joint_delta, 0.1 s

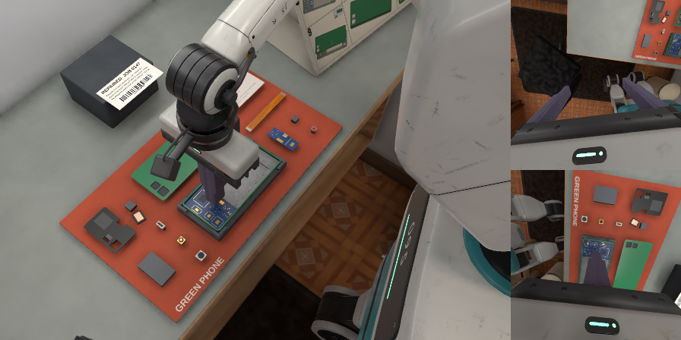R joints 119 24 -112 107 -66 74 0, 404 -76 54, 0 0 -100, 96 -28 0, 0. L joints -15 130 43 108 134 -96 41, 352 284 235, 0 0 -100, 0 -100 0, 128. Torso joints 305. Camera 229 229 709, 17 -48 -86, -93 -37 2

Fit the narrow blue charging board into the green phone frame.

R519579485567486505488540 L500500500502500501501500
